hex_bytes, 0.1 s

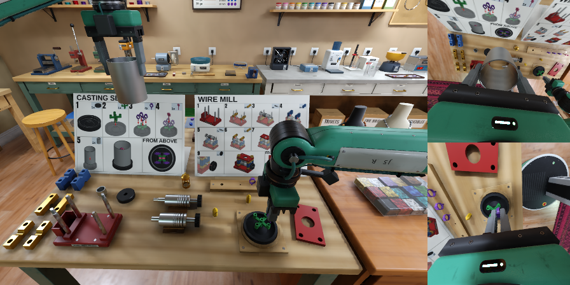R 144 409 295, 1 100 -1, -3 -1 -100, 8. L -219 111 493, 0 100 1, 100 0 -9, 76. Base. Camera 1366, 0 55 83, 100 0 0

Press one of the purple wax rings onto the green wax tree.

800800800800800800FF580080080080080080067B800800800
